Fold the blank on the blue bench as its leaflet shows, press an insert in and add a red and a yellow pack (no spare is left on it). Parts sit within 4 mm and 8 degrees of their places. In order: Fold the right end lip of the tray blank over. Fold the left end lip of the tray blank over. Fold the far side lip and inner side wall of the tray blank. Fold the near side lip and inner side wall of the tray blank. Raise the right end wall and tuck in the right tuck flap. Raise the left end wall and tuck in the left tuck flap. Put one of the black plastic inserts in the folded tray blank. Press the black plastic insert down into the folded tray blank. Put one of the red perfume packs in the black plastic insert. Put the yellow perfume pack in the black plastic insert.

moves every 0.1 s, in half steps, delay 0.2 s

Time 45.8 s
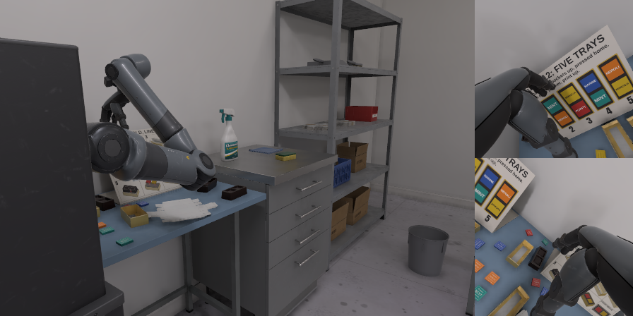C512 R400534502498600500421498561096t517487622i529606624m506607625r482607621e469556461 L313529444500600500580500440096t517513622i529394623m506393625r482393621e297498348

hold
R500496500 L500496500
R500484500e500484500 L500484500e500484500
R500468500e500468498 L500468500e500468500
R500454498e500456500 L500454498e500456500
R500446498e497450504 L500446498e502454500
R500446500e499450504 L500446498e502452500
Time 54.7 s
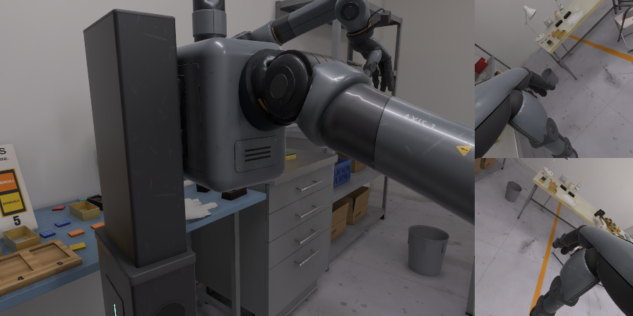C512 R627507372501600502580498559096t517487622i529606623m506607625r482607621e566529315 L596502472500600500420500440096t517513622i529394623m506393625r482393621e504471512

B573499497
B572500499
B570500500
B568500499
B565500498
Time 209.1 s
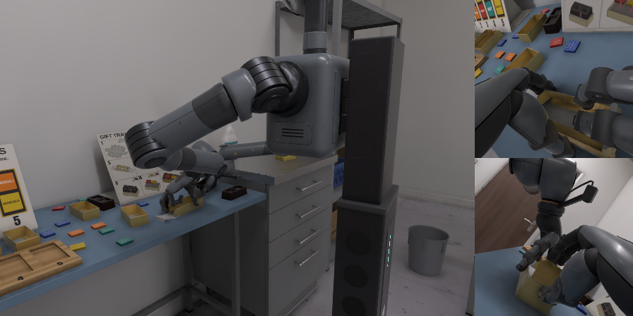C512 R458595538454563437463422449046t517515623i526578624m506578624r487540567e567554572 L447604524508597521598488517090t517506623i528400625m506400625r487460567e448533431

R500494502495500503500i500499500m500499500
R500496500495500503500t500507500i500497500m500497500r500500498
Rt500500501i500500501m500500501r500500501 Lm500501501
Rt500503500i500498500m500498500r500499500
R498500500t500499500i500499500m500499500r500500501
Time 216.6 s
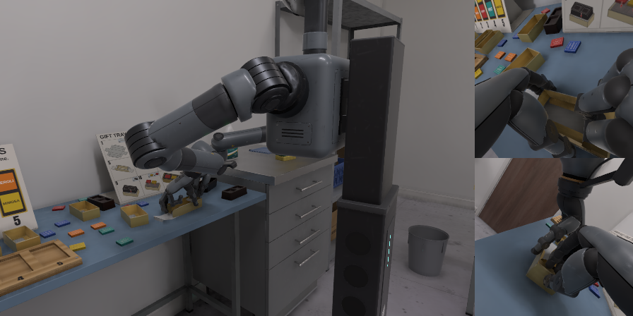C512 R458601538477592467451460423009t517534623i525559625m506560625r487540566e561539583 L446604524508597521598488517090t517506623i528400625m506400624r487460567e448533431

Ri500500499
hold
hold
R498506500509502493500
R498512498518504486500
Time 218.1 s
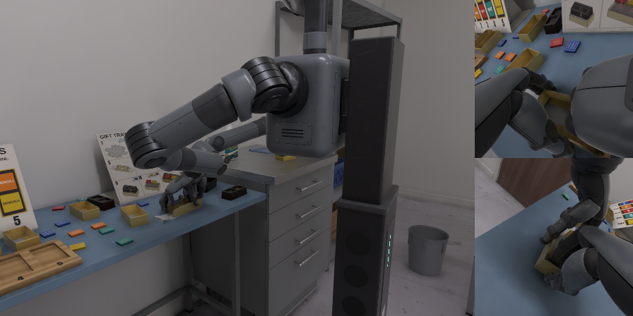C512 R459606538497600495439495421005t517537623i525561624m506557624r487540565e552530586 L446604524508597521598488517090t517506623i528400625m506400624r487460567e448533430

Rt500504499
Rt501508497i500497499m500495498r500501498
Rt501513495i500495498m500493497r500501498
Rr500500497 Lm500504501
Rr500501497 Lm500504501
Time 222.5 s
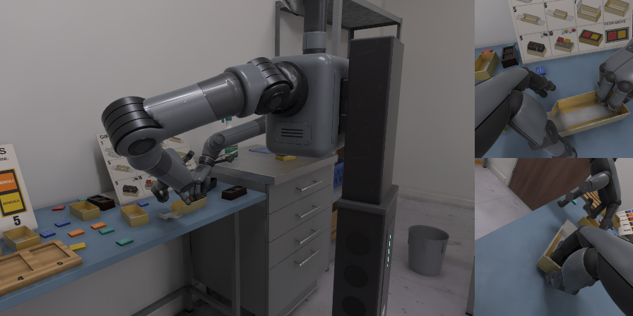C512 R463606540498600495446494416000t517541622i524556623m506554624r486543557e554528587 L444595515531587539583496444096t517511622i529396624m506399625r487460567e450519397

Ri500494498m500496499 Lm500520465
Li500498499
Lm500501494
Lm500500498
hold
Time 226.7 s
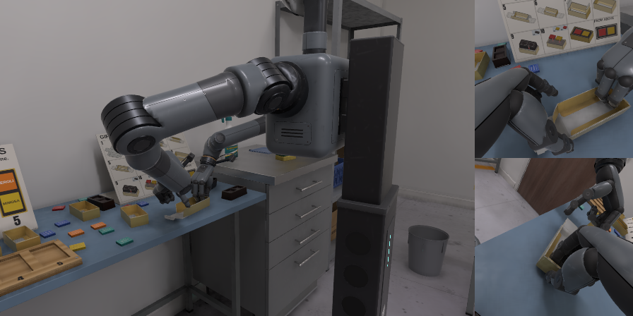C512 R466606539499600495453495412000t517540622i524556623m506554624r486543557e555528587 L447597514535586537578496437048t517497624i527409628m506456574r487460566e450518397

L502512502500502500500i501488497e495500509
L502524502498504500500t500503500i501497498e494506513
L500530502498504500500t500498500i501494499
L502532500500504500500t500492500i500497499m500500498r500500498
L499526506500510498500t500496498i501495498m500500499r500501500
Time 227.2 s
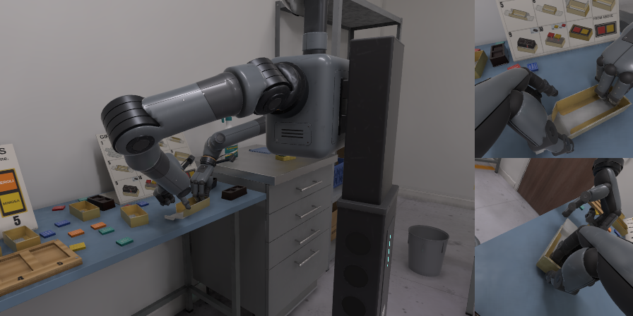C512 R466606539499600495453495412000t517540622i524556623m506554624r486543557e555528587 L447599514535586536577495436051t517500624i528408627m506456575r487460567e449519399

L498520512498516498500t500495492i500503498m500500501r500500501
L498514514498512500500t500491485i500502498m500500501r500500501
L500512514498502500500t500490486
R500500500 L499506510498492498500t500490491i500505492
L499500508500484498500t500497497i499509487
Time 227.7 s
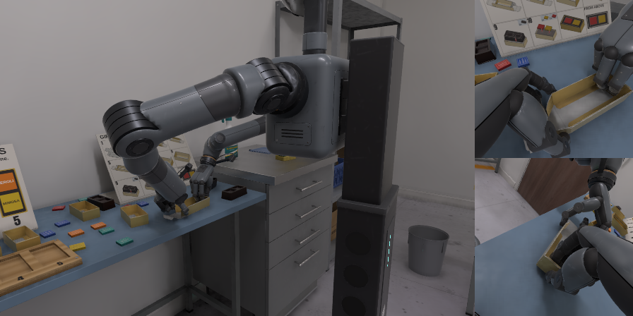C512 R466606539499600495453495412000t517540622i524556623m506554624r486543557e555528587 L447606516539586532571494430041t517490616i527410626m506456575r487460567e448521404

L501500506500484500500t500504502i499511485
L502500502500488500500i499510490
L502500502500492500500t500496499i500499502
L500500500500500502500t500500499i500498500
L497498495500516502500
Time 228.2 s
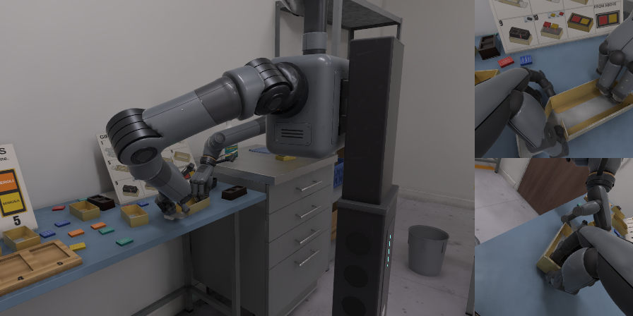C512 R466606539499600495453495412000t517540622i524556623m506554624r486543557e554528587 L447606518537586535578493437030t517486610i527423610m506456575r487460567e449525404

L491490491500524500500t501503500
L493472493502516500500
L497458495500504502500t500504504i500496504
L499462492491494509500t500509511i501491512
L498472488482488516500t499511514i500489514e491468505
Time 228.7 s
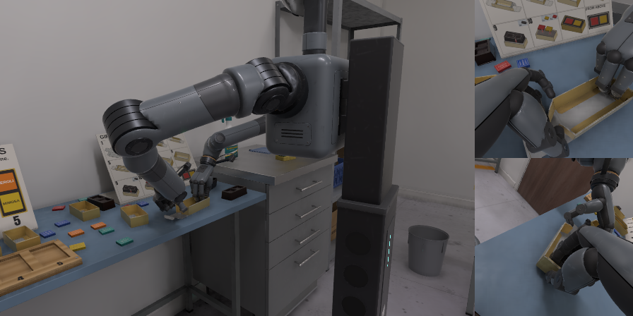C512 R466606539499600495453495412000t517540622i524555623m506554624r486543557e554528587 L446604517539586532571494430030t517486609i527422610m506456575r487460567e447519404

L497480481479484519500e491470509
L495482479479484519500e493476507
L495484477479484519500
L495486477479484519500
L495488477479484519500
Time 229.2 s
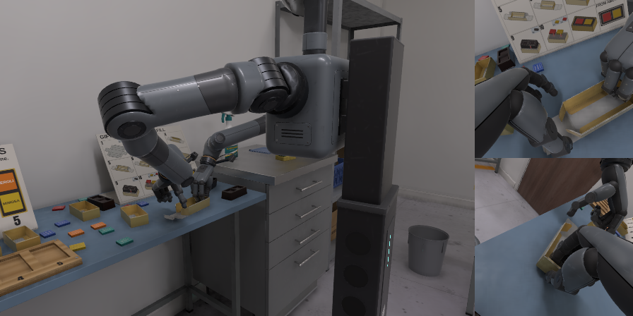C512 R466606539499600495453495412000t517540622i524555623m506554624r486543557e554528587 L444597513524594523579495439048t516497623i528409625m506456575r487460567e446511404

L495490477479484519500
L495492477479484519500
L497494479479484517500
L498498488486490510500
hold
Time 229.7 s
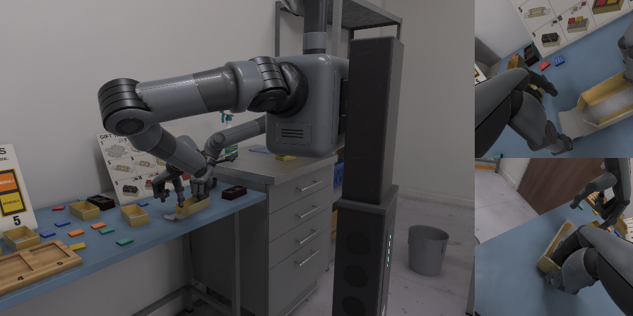C512 R466606539499600495453495412000t517540622i524555623m506554624r486543557e554528587 L442594506504600507588500452048t516497623i528409625m506456575r487460567e444511407

L500500500
hold
hold
Lt500502500i500497500m500500505
Lt500507500i501492500m500497523
Lt501512499i501488499m500474542
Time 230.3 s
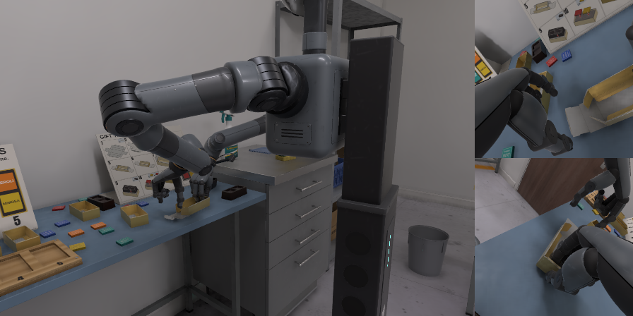C512 R466606539499600495453495412000t517540622i524555623m506554624r486543557e554528587 L441594504499600501590501456048t516497623i528409625m506456575r487460567e444511409

Lt501513499i501489499m500442542
Li501493499m500442525
Lt500504499i500497499m500467506
Lm500486499
hold
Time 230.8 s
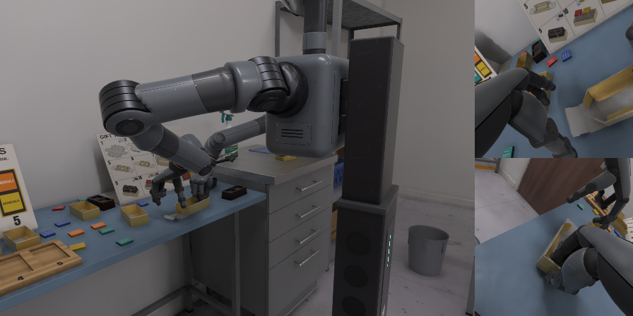C512 R466606539499600495453495412000t517540622i524555623m506554624r486543557e554528587 L441594504500600501590501456095t517512622i529395624m506407625r487460567e444511410

hold
L500518500t500494502i499509501m500508500
L500538500500502500500t500489502i499512501m500512500
L500546500i499514501m500512500e500520512
L500544500t500489500i499505500m500510500
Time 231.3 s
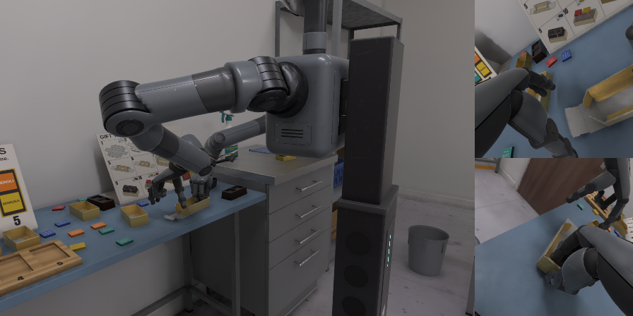C512 R466606539499600495453495412000t517540622i524555623m506554624r486543557e554528587 L441595504499600501590501456096t517512622i529397624m506395625r487460567e444512410

L500534500t500492499i499505500m500505500
L500524500502498500500t500496500i499506500m500507500
L500512500502496502500t500494500i499511500m500510500
L502502500500496502500t500494500i500505500m500506500
L502498500500496500500t500490500i500505500m500505500
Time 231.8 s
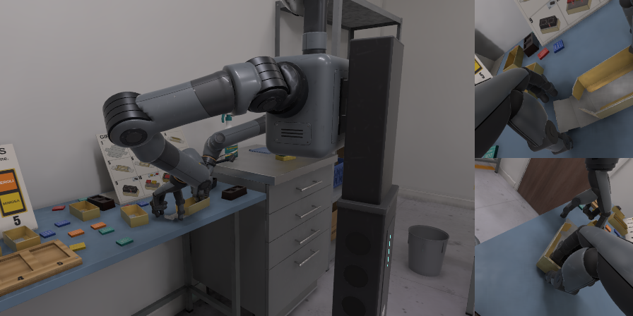C512 R466606539499600495453495412000t517540622i524555623m506554624r486543557e554528587 L441606504500600501590501455069t517496624i527411625m506411625r487460567e444517412

Lt500499500i500501500m500501500
L500500500t500496500i500505500m500504500r500500498
Lt500493499i499507499m500506499r500500497
Lt500491499m500506499r500500497
Lt500493499i500506499m500505499r500500497
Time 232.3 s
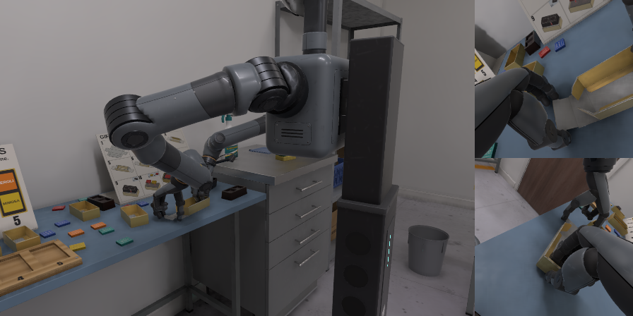C512 R466606539499600495453495412000t517540622i524555623m506554624r486543557e554528587 L441606504499600501591502458055t517490624i527419625m506419625r487460566e444518413

Lt500496500i500501500m500501500r500500497
Lt500497500r500500497
Lr500500497
L500502500500502500500t500499500i500498500m500498500
L498502498500504500500t500505501i501494501m500494501r500500502
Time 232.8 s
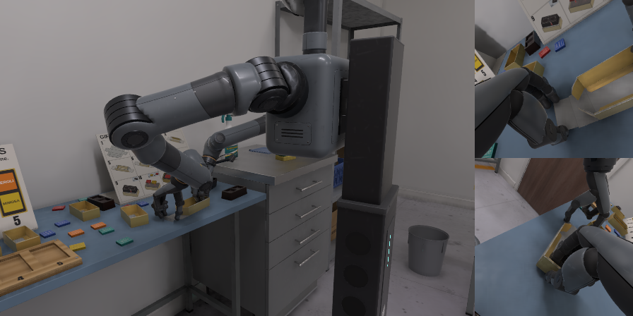C512 R466606539499600495453495412000t517540622i524556623m506554624r486543557e554528587 L441606504499600501591502458040t517481623i526425624m506425624r487460561e444518412

L499502496500504500500t500511501i501489501m500490501r500500506
L497502494t499513500i501489500m500489500
L495502493t499511500i501493500m500493500r500500504
L495502493t500505500r500500502
Lt500493500i499505500m500505500
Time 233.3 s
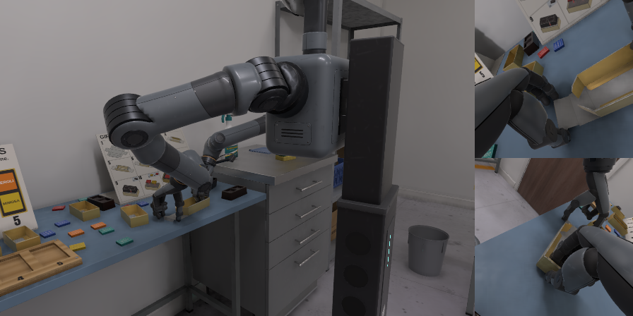C512 R466606539499600495453495412000t517540622i524556623m506554624r486543557e554528587 L441606504499600501590501456058t517490624i527415625m506415625r487460565e444518411

L500500500500496500500t500495500i500505500m500505500
Lt500496500i500505500m500505500
Lt500496500i500505500m500505500
hold
hold
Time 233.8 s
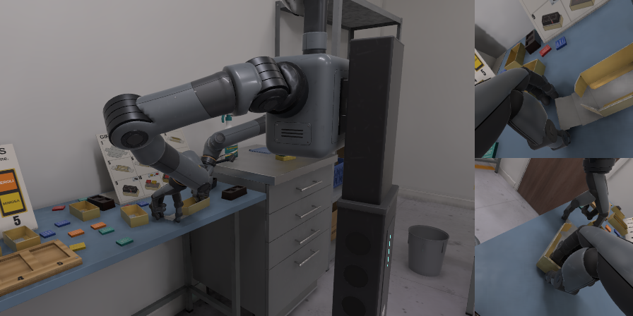C512 R466606539499600495453495412000t517540622i524556623m506554624r486543557e554528587 L440606503499600501590501457056t517490624i527417625m506417625r487460567e445518411

Lt500497500i500502500m500502500
Lt501493499i500504499m500504499r500500498
Lt501490499i500505500m500505499r500500497
Li500503500m500503499
Lt499505501i500497501m500497501r500500502
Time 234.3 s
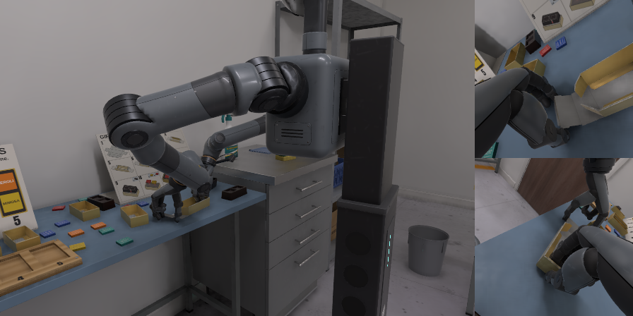C512 R466606539499600495453495412000t517540622i524556623m506554624r486543557e554528587 L440606503499600501590501457046t517485624i526422624m506422624r487460566e445518411

Lt499507501
Lm500496501
Lt500504500
hold
hold
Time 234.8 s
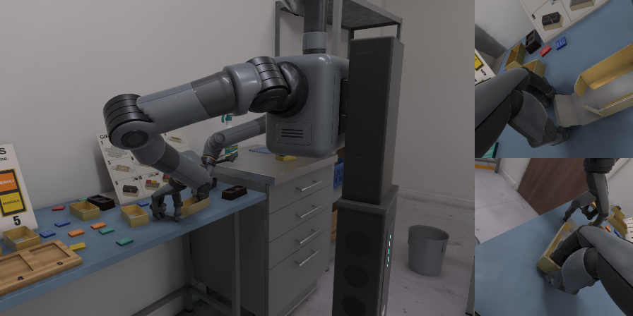C512 R466606539499600495453495412000t517540622i524556623m506554624r486543557e554528587 L440606503499600501590501457046t517484624i526421625m506421625r487460567e445518411

hold
hold
hold
hold
L503494505t500499500i500501500m500502500
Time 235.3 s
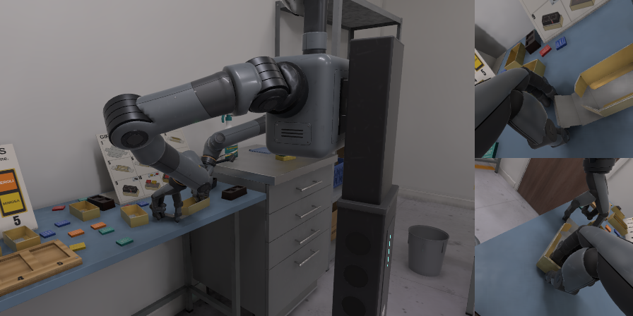C512 R466606539499600495453495412000t517540622i524556623m506554624r486543557e554528587 L440606503499600501590501457049t517486624i526421625m506421625r487460567e445518411

L507486509500498500500t500498500
L508484513m500501500
L510486514
L510488516
L512490518e496500518
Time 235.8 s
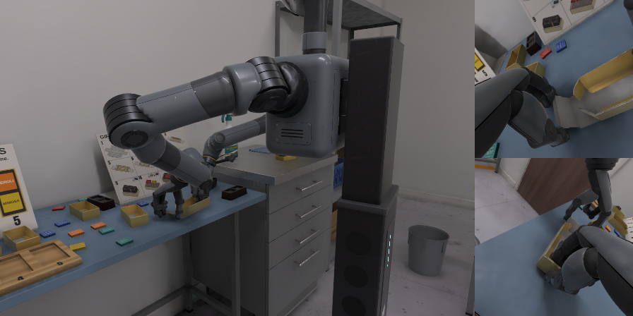C512 R466606539499600495453495412000t517540622i524556623m506554624r486543557e554528587 L441604505499600501591501458046t517485624i526422625m506422625r487460567e444518412

L512492518e495500520
L512496518e495500520
L512500518e497506520
L512502518
L507502511
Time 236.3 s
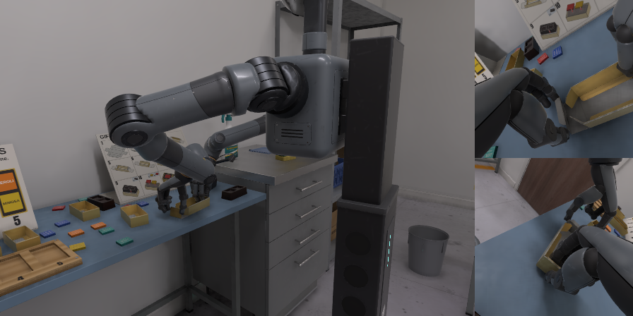C512 R466606539499600495453495412000t517540622i524556623m506554624r486543557e554528587 L444602509499600501591501458046t517485624i526422625m506422625r487460567e443518417

hold
hold
hold
Lt500505500i500495500m500495500
Lt500511500i501489500m500489500
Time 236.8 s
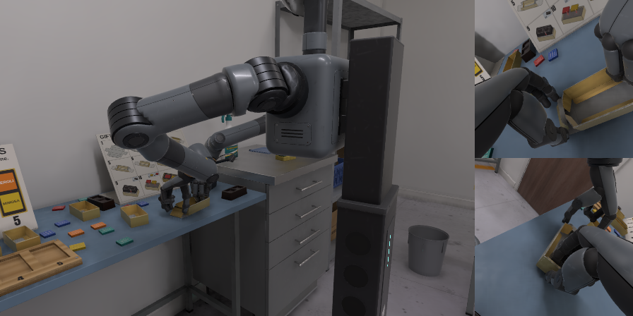C512 R466606539499600495453495412000t517540622i524556623m506554624r486543557e554528587 L446602512499600501591501458046t517485624i526422625m506422625r487460567e443519419

Lt500512500i501488500m500488500
hold
hold
hold
L500488500
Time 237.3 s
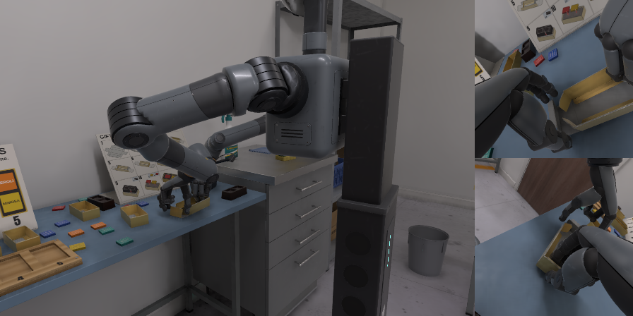C512 R466606539499600495453495412000t517540622i524556623m506554624r486543557e554528587 L446602512499600501591501458069t517496624i527410625m506410625r487460567e443519419

L500470500
L500466500502508502500t500495500i500503500m500506500
L502478498508522503500t500490500i499509500m500511500
L501488496512532504500t500489500i499510500m500512500
L501492496512536504500t500490500i499509500m500512500
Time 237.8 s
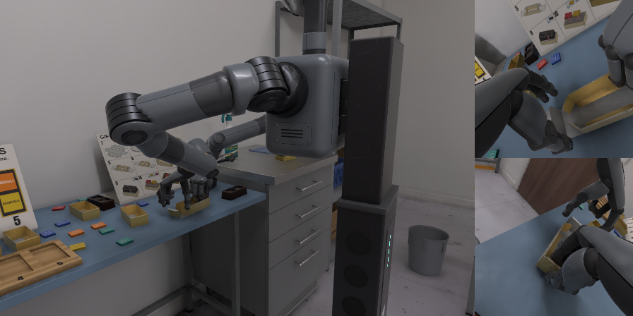C512 R466606539499600495453495412000t517540622i524556623m506554624r486543557e554528587 L446598512499600502590502456070t517496624i528410625m506410625r487460567e443517417

L499492496512536504500t500490500i499510500m500512500e508476459
L499492496512536504500t500491500i499512500m500505500
L499492496512536502500t500491500i499507500m500505500
L497494494514536502500t500497500i500505500m500503500
L495494493514534504500m500501500
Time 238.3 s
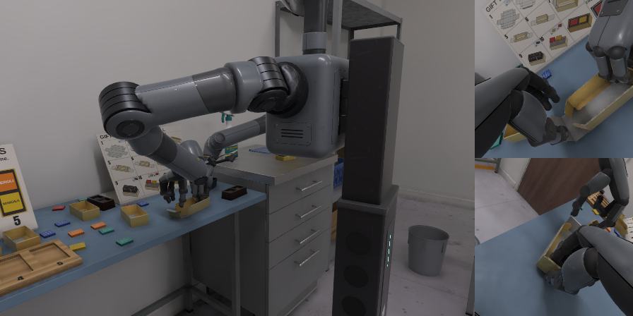C512 R466606539499600495453495412000t517540622i524556623m506554624r486543557e554528587 L446595511497599513571511431037t517481624i526426625m506429625r487460567e445511407

L495496491514534504500t501496499i500504499m500503499r500500499
L495496493512536502500t500498500i500501500m500501500r500500499
L495496493512536502500r500499500
L495496493512536504500i500499500r500500501
L495498491512534504500
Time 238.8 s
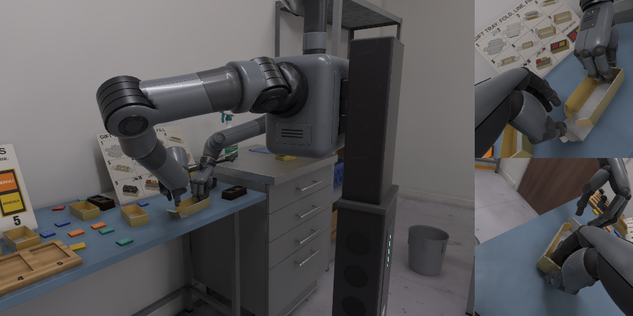C512 R466606539499600495453495412000t517540622i524556623m506554624r486543557e554528587 L445593509501597524545522413026t517475623i525433625m506432624r487460566e449510397

L493498491512534502500
L493500491512536502500
L493500491514536504500
L495500491514534504500
L495500493512534502500
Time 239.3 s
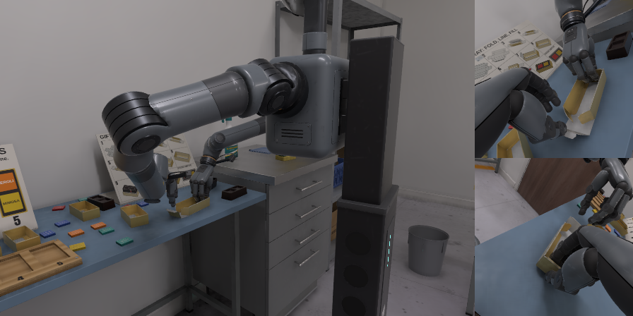C512 R466606539499600495453495412000t517540622i524555623m506554624r486543557e555528587 L444593507507594533514532406027t517475624i525432625m506432625r487460567e455518390

L495502493512536502500
L495502493512536504500
L495502493512534504500
L493502493512534504500e494524525
L493504493512536504500
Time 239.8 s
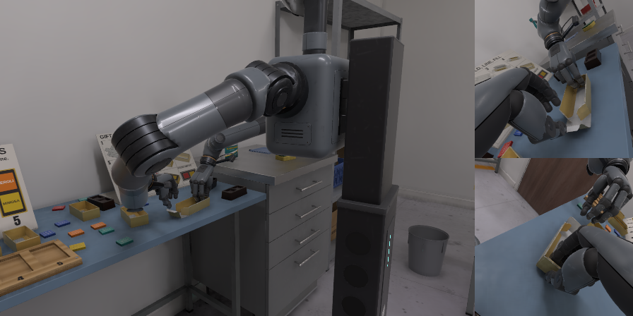C512 R466606539499600495453495412000t517540622i524555623m506554624r486543557e554528587 L443593504516590540482543411027t517475624i525432625m506432625r487460567e457527390

L495506493512534504500
L495508495512534504500
L496508497508526501500
L498504500502514500500
hold
